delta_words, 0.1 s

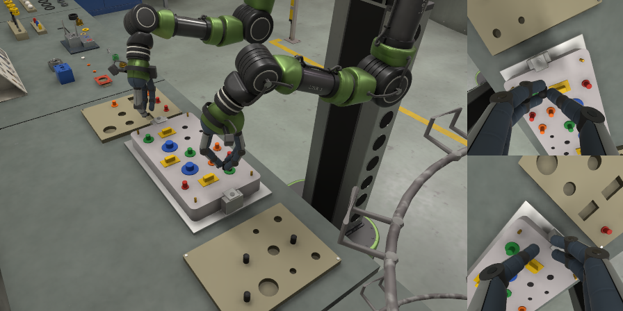R -247 573 904, 0 100 1, 11 -1 99, 16, tips 0 -17 145, 12 16 147, -12 16 146. L -21 551 649, 1 100 -1, -99 0 -10, 2, tips 0 10 145, 12 -8 147, -12 -10 146. Base. Camera 668, 0 64 77, 100 0 0

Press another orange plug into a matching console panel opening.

R left 10 down 1 away 52 cw 1 open 1t500500500i500500500m500500500 L left 51 away 44 tipaway 1 cw 4 close 2t500496499i500502499m500503499 B500500500
